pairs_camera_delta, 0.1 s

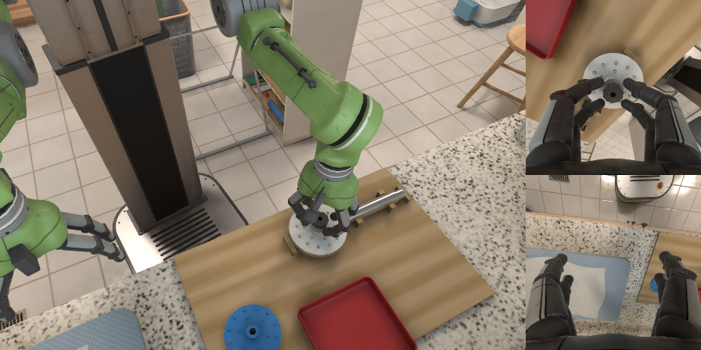R -274 132 510, -1 60 80, 83 -44 34, 126, tips 18 -74 147, 18 74 147, -18 74 147, -18 -74 147. L 105 78 686, 0 60 80, -88 -39 29, 26, tips 18 21 146, 18 -21 147, -18 -21 147, -18 21 147. Camera 1531, 1 -60 -80

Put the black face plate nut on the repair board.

R: position x=+0 y=+0 z=+0 index index_x=+0 index_y=+0 index_z=+0 middle middle_x=+0 middle_y=+0 middle_z=+0 ring ring_x=+0 ring_y=+0 ring_z=+0 | L: position x=+0 y=+0 z=+0 rotation rx=-0.1 ry=+15.6 rz=+20.8 grip=+1 thumb thumb_x=+0 thumb_y=+0 thumb_z=+0 index index_x=+0 index_y=-1 index_z=+0 middle middle_x=+0 middle_y=+0 middle_z=+0 ring ring_x=+0 ring_y=+0 ring_z=+0
